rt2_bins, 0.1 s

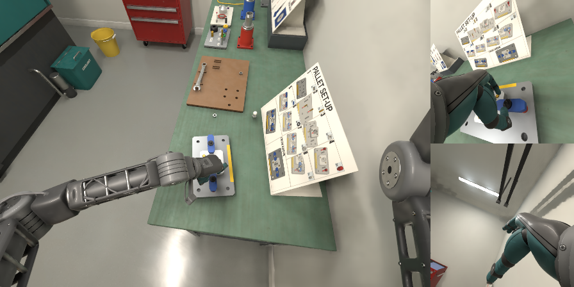R 604 -151 1692, 90 23 -37, 38 -1 92, 96, tips 15 -12 123, 21 106 124, 4 106 125, -13 107 122. L 447 42 971, 3 0 -100, -63 77 -2, 20, tips 17 -22 107, 17 -71 107, 6 -43 74, -10 -41 66. Base. Head 6 60. Camera 226 7 1597, 49 5 -87, 11 -99 0

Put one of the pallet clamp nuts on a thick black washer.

0 128 128 128 128 128 128 0 128 128 128 128 128 128 128 128 128 128 128 128 138 129 137 127 130 118 202 128 128 128 128 128 128 128 128 128 128 128 128 128 128 128 128 128
